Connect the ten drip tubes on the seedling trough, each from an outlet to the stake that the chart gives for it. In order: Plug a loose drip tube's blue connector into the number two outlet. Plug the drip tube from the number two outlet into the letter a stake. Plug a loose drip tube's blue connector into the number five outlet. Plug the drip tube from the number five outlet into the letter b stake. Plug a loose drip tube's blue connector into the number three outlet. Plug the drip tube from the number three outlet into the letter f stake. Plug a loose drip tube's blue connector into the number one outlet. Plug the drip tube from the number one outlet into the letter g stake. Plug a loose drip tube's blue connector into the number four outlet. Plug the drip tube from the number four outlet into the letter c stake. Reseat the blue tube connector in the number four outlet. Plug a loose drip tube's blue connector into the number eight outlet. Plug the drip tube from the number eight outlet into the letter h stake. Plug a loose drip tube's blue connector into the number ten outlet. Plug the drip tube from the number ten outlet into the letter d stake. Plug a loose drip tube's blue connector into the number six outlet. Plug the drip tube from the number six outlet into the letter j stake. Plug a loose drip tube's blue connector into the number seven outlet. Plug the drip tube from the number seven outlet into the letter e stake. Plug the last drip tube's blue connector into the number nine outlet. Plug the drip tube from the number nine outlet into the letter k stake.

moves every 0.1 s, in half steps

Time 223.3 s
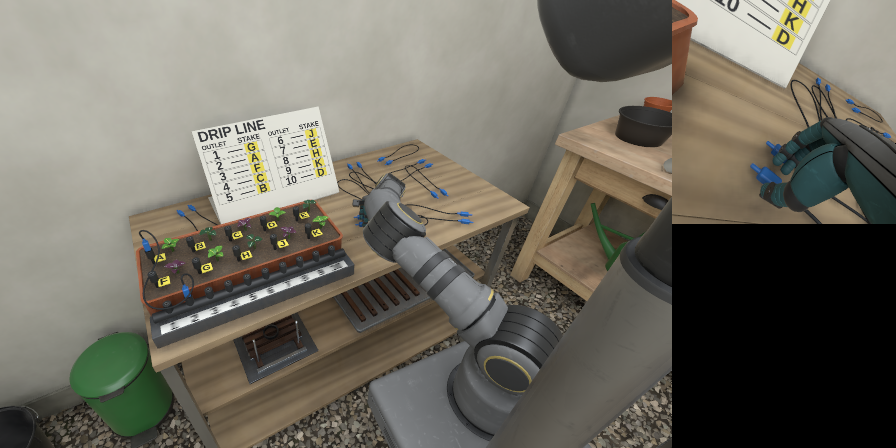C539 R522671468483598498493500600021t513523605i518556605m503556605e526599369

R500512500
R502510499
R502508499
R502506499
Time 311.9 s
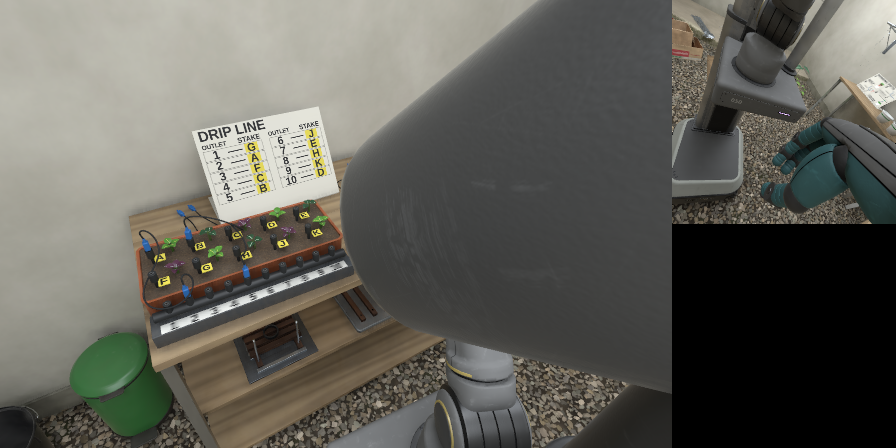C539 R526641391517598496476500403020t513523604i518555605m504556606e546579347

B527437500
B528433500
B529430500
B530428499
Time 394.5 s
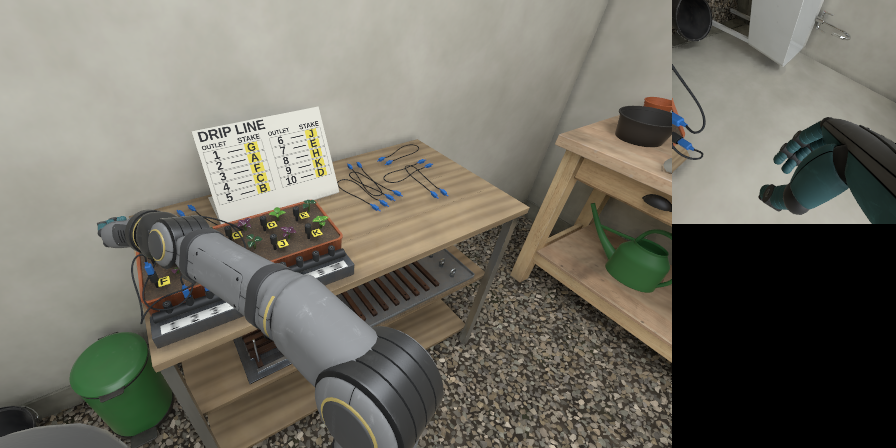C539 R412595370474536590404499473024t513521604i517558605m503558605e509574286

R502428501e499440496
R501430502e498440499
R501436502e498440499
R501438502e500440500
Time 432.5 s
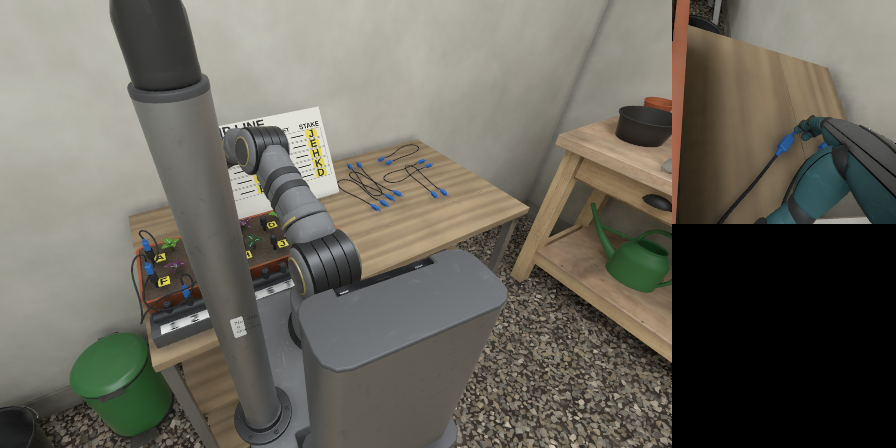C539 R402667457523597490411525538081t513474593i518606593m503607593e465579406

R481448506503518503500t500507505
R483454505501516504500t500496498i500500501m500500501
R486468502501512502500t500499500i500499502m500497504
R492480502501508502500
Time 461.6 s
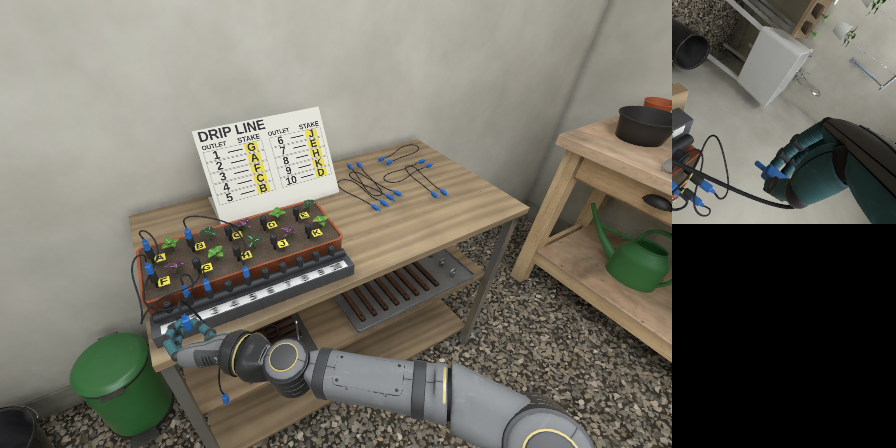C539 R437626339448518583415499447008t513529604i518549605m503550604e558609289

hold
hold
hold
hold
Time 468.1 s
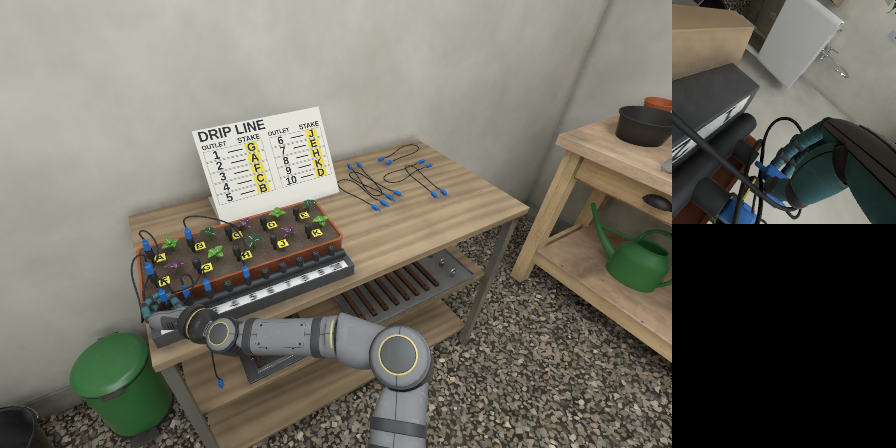C539 R408649373457514589410498456008t513529604i518549605m503550604e525623321

hold
Rt502515495m501496499
hold
hold
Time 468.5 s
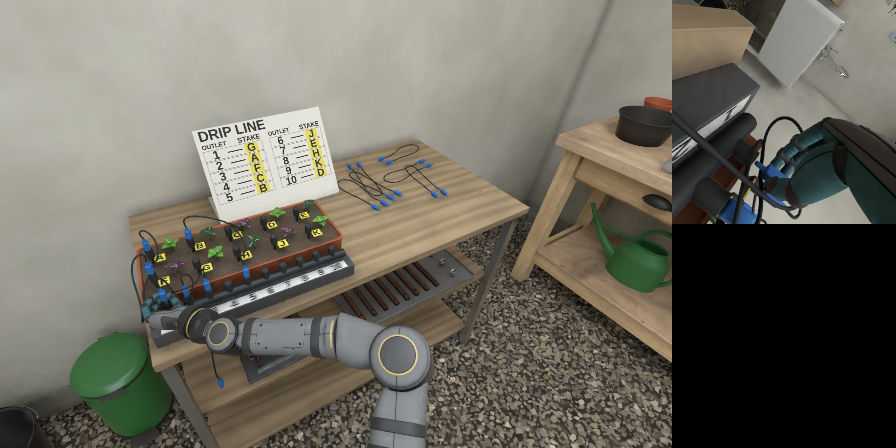C539 R408649373457514589410498456008t513529604i518549605m504550605e525623321

hold
hold
R501500502
R499502502
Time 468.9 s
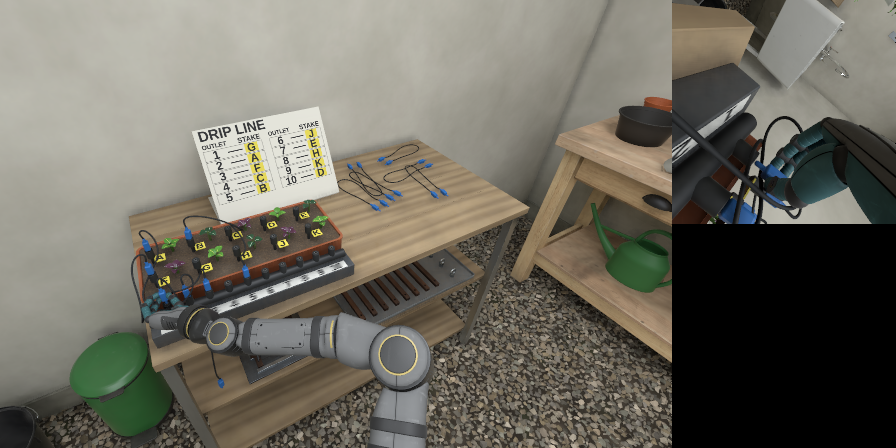C539 R408649373457514589410498457008t513529604i518549605m504550605e525623321

hold
R499502502
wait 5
R502500499
R502502499
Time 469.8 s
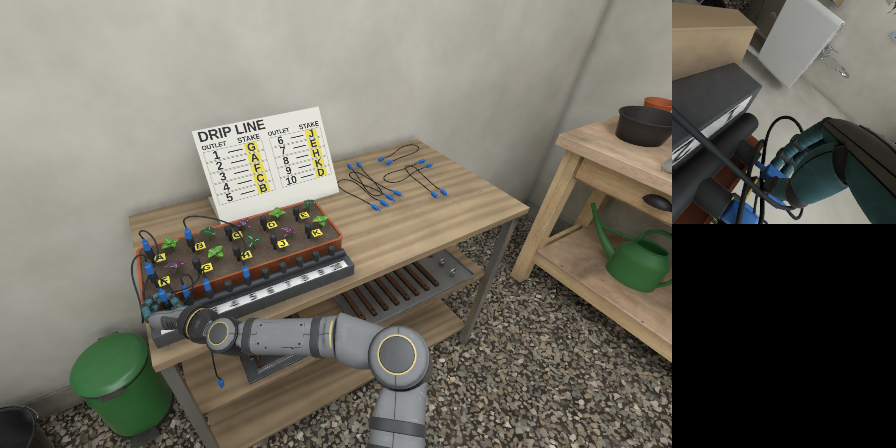C539 R407649373457514589410498456008t513529604i518549605m504550605e525623322

hold
R501504502
R501504502
R501506502
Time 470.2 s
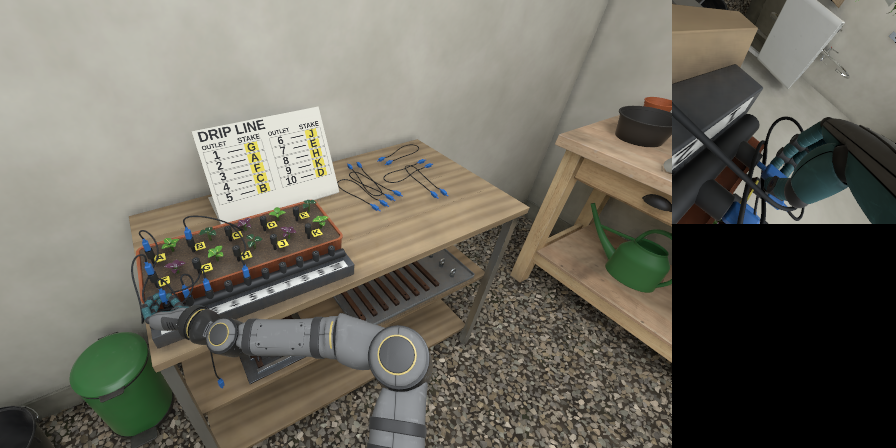C539 R407650373457514589410498456008t513529604i518549605m504550605e525624322

hold
R502506501
hold
hold
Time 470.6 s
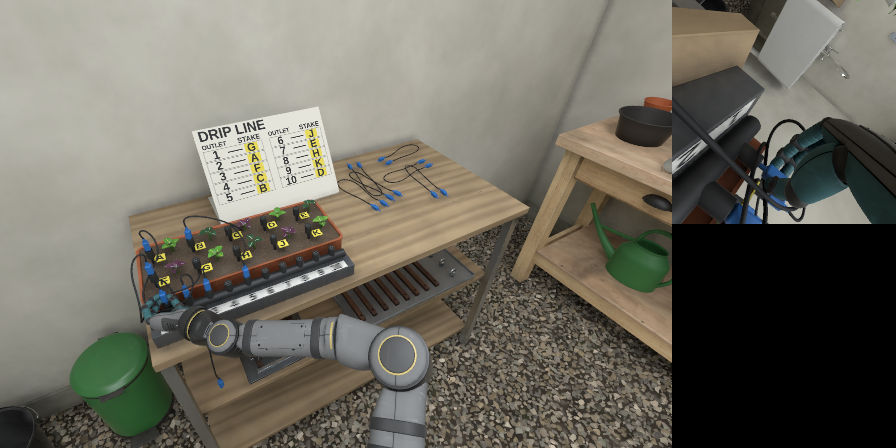C539 R408650373457514589410498456008t513529604i518549605m504550605e525624322

hold
hold
R501502502
hold
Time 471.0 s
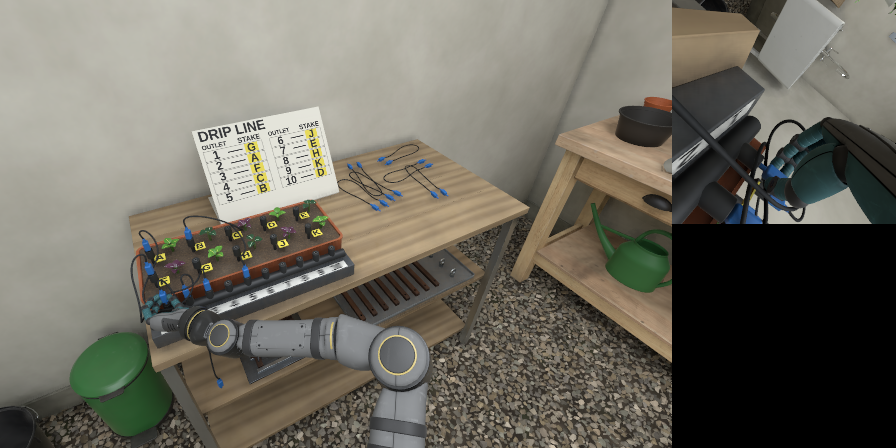C539 R408650373457514589410498456008t513529604i518549605m504550605e525624322

Rt502516494i499489496m500495498
R501504502t502520492i499486495m500493497
R501506502
Ri499486494
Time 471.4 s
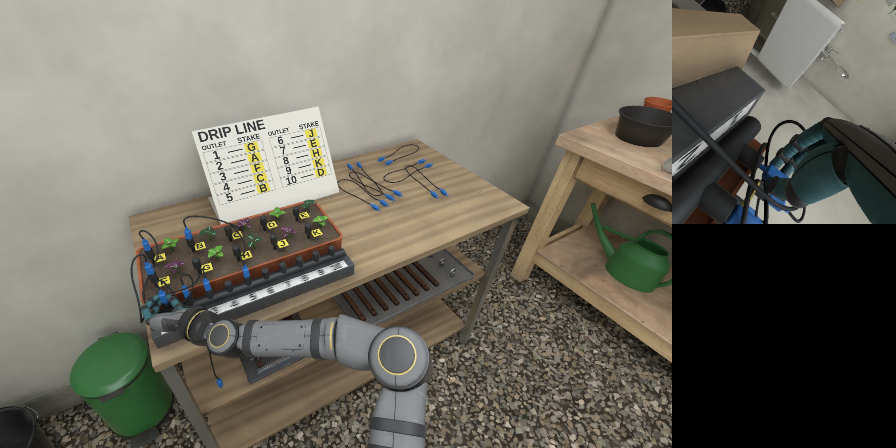C539 R407651373457514589410498456007t512530604i518549605m504550605e525624322

R501508502t503520492i498485494
R501508502
R501510502e498498499
R501510502
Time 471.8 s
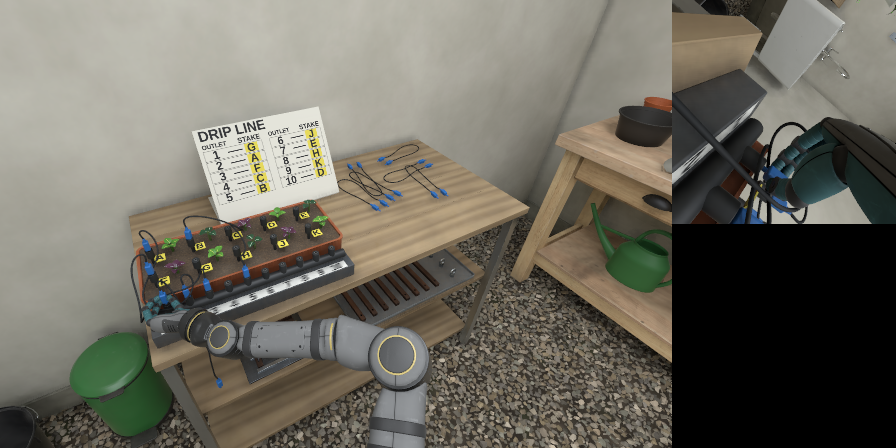C539 R407652373457514589410498456007t511529604i516549605m504550605e525625322

R501510502e495492497
R501510502
R501512504
R501512504
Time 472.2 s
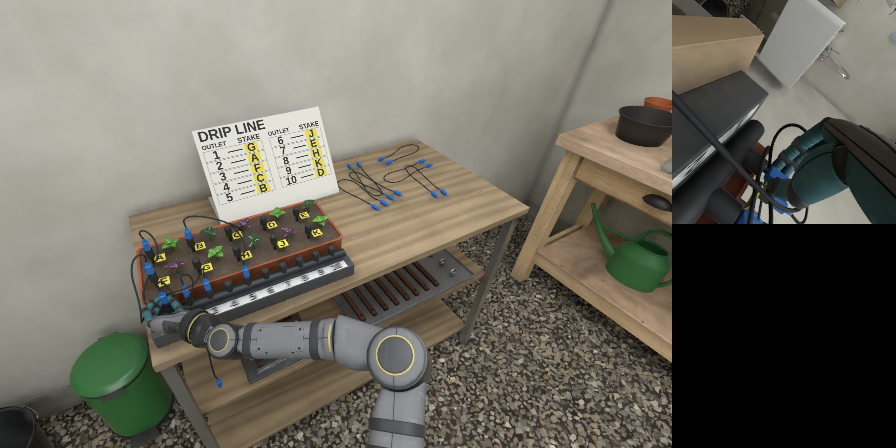C539 R408652373457514589410498456007t510530604i516549605m504550605e524624322

R501514504
R501514504
R499514504
R499516504
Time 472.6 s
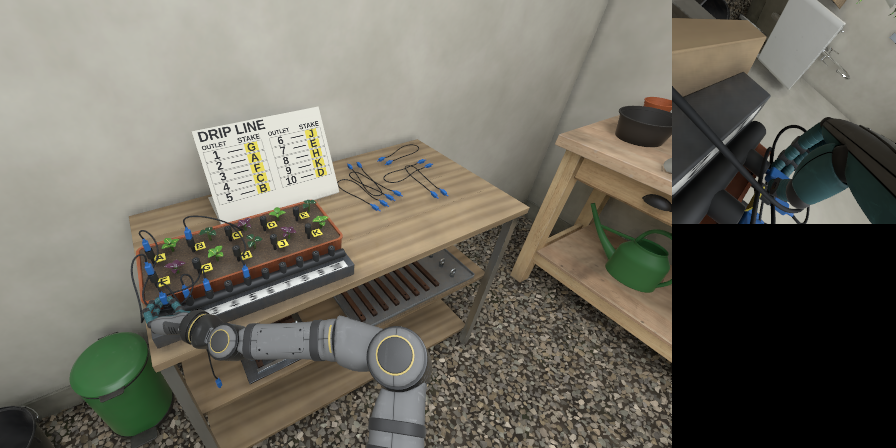C539 R408653373457514589410498456007t509530604i515549605m504550605e525624322

R501516504
R501514504
R501514504
hold
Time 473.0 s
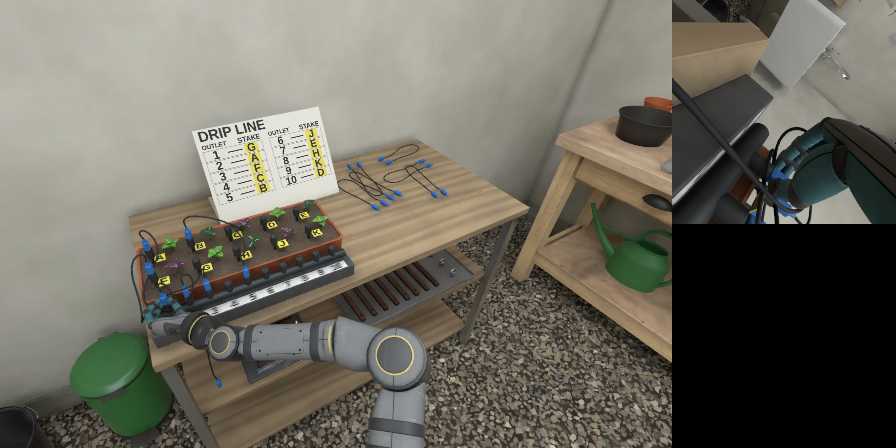C539 R408654373457513589410498456007t508530604i515549605m504550605e524625323

hold
hold
R501500504
R501488502
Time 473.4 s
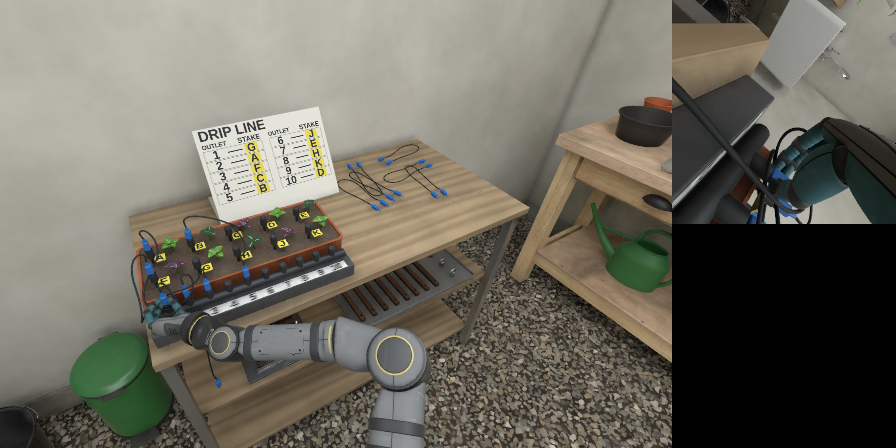C539 R408654373457514589410498456007t508530603i515549605m504550605e524625323

R501486502
hold
R501490502
hold
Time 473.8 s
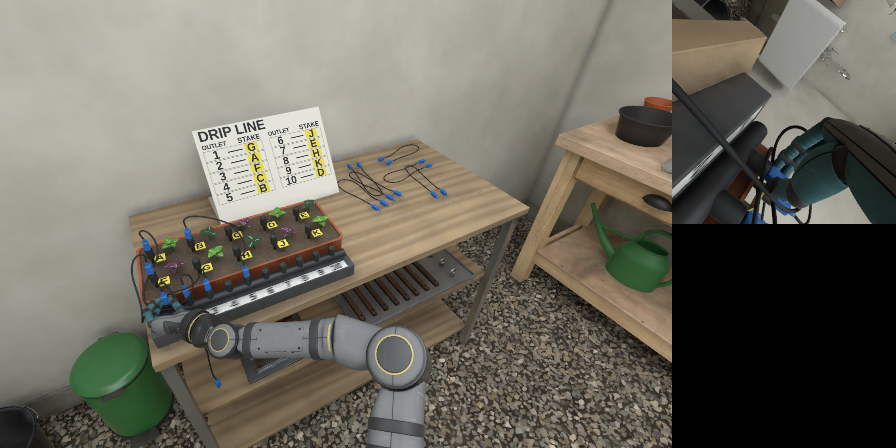C539 R408653373457515589410498456007t511529604i516549605m504550605e524623322

hold
hold
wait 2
R501502502t502519492i501486494
R501506502t501511496i501493497m500497498
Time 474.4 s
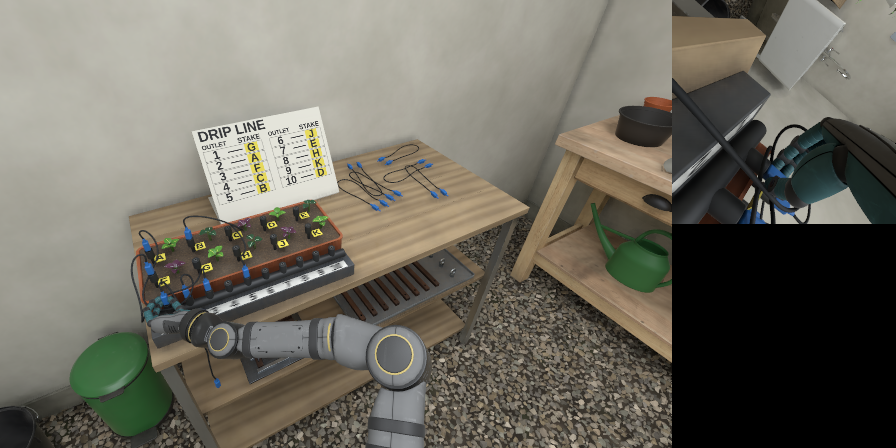C539 R408652373457514589410498457007t512529604i517549605m504549605e524623322

Rt500496500i501505500m500506500
Rt500492500i500509500m500508500
Rt501490501i500509500m500509501
Rt501491501m500505501
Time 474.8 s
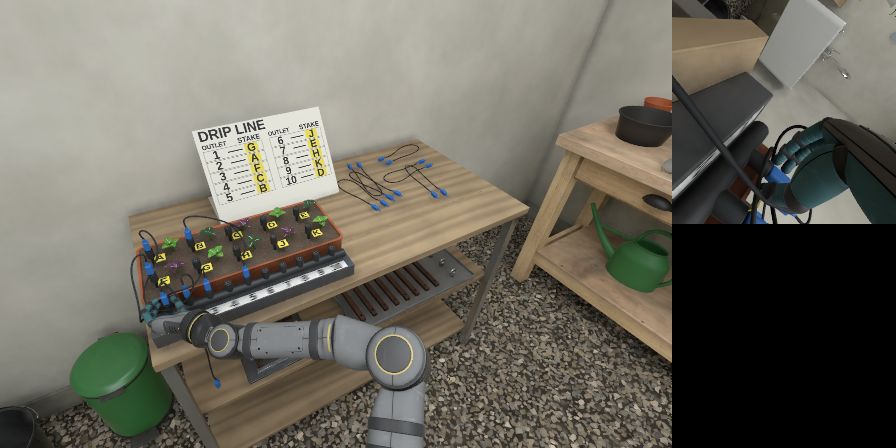C539 R407653373457514589410498457023t512522604i518557605m504558605e524624322

Rt501493501i500502500
Rm500499500
Rt501497500i500499500
hold
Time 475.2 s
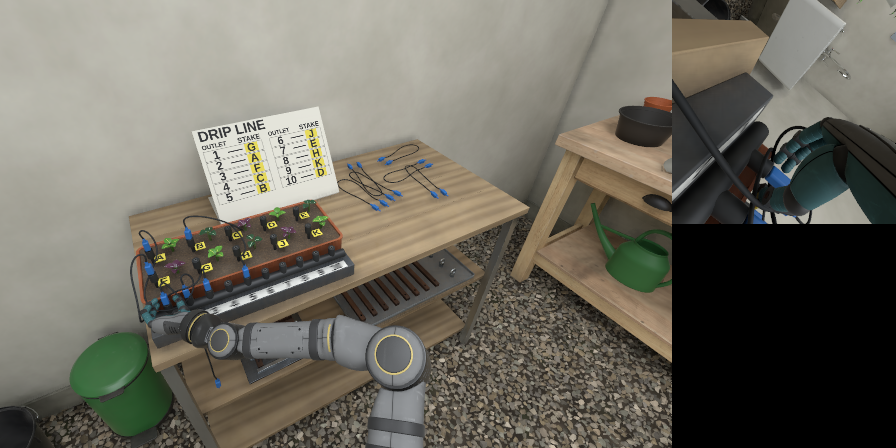C539 R407653373457514589410498456027t512518605i518558605m504558606e524624322

Rt501499500
Rt501500500
hold
Rt501501500
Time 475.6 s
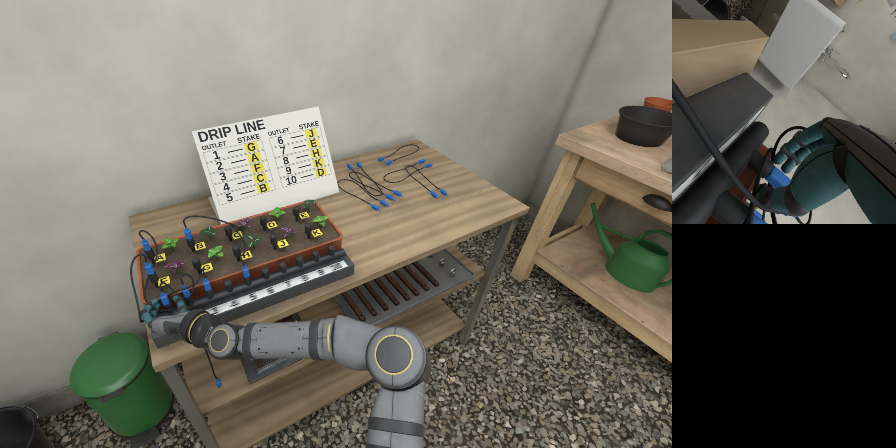C539 R407653373457514589410498457026t513519604i518558605m504558606e524624322

R501500498
R505498488t501501500
R512498476t501500500i500501500m500501500
R521496458
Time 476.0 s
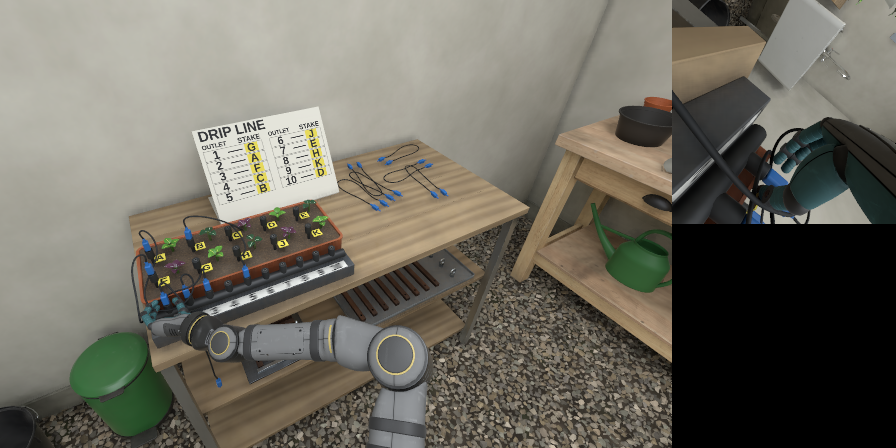C539 R408653371457514589410498456026t513520604i518558605m504558606e525623322

R529494443t500499500m500502500
R543496433498498499500i500501500
R554498428494498495500i500501500
R566500427490496493500i500501500
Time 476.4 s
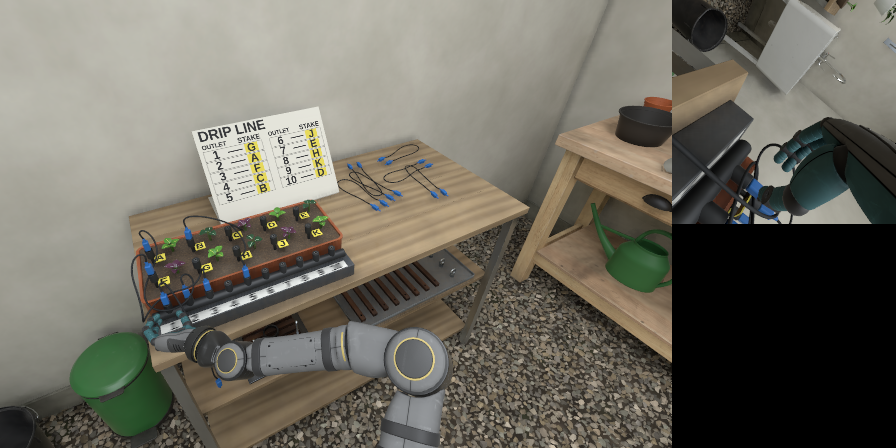C539 R414653361456516589410499456028t513519604i518559605m504560606e530619318

R573500431487494491500t499499500i500501500m500501500e570462446
R573500435487494491500i500501500
R569500442487494491500i500501500m500501500
R557500452490494493500t500499500
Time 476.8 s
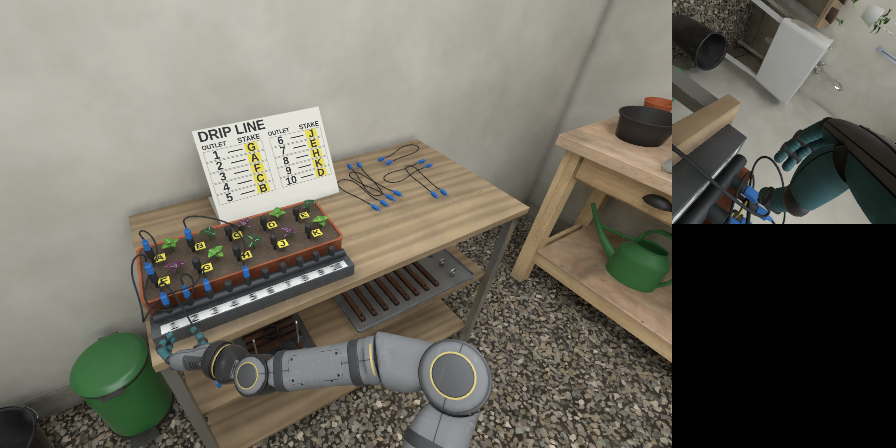C539 R425653351455523586412500453030t513518604i518560605m504561606e540613310

R545500462491496492500
R529500477
R515500487497498497500
hold
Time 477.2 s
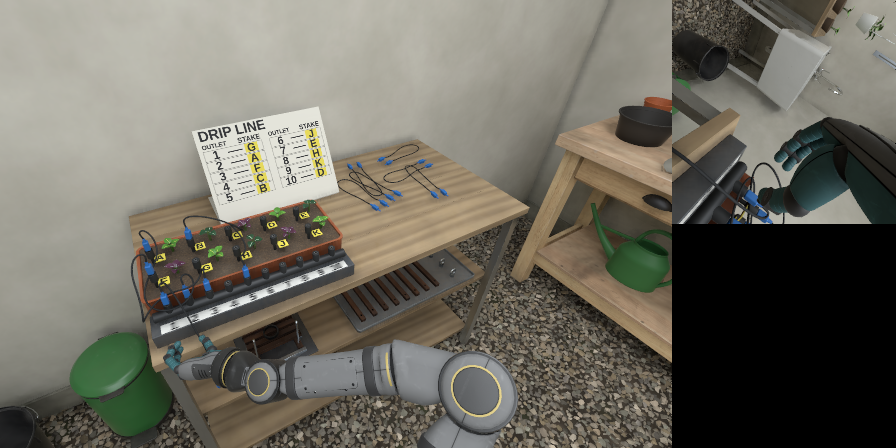C539 R429653347454527585412501452030t513518604i518561605m504561606e545610304

hold
hold
hold
hold
hold
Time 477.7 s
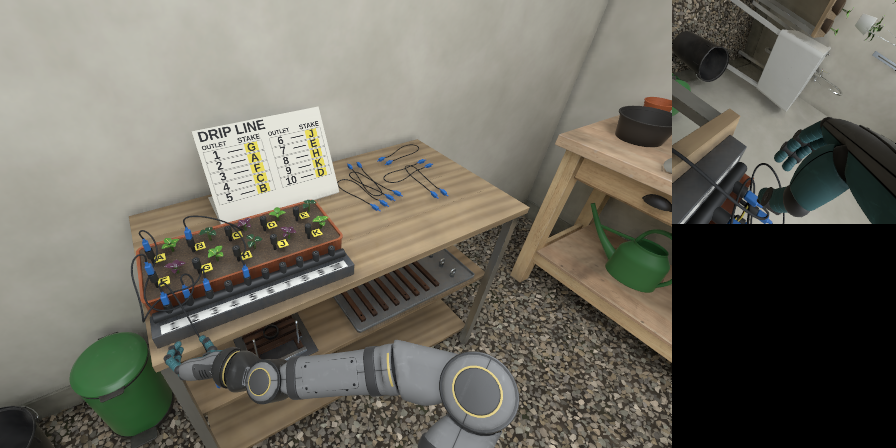C539 R430653347454527584412501452030t513518604i518561605m504561606e546610304

R499500502
hold
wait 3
R500502500
R500508500e502514501
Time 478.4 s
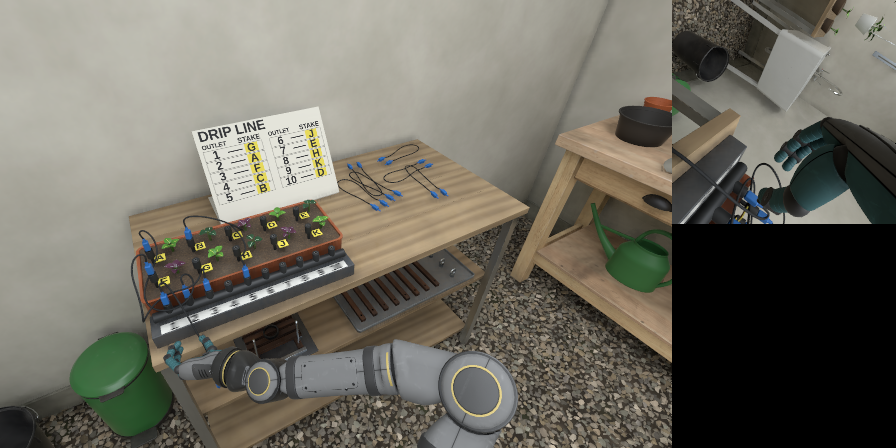C539 R429653347454527584412501452030t513518604i518561605m504561606e545610304

R500520500e502526501
R500534500e502540501
R501548502e502550499
R501560502e501560502
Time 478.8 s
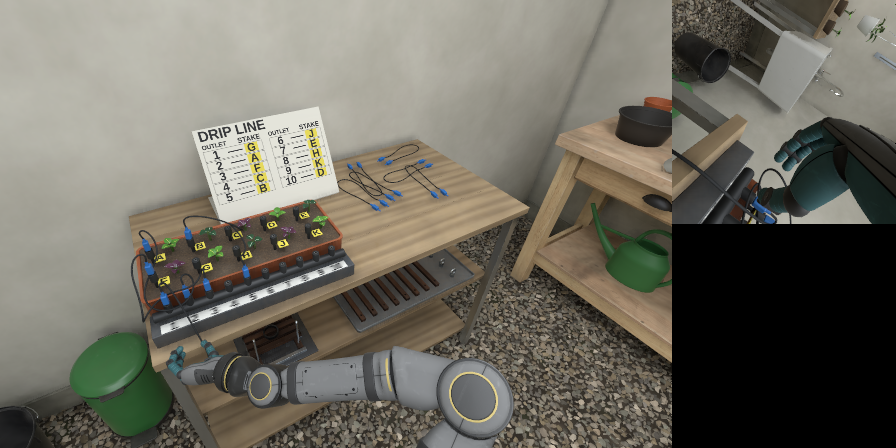C539 R429659347454527584412501452030t513518604i518561605m504561606e546615304

R501572502e500568506
R500572500e500568506
R500570500e499566504
R500564500e501564502
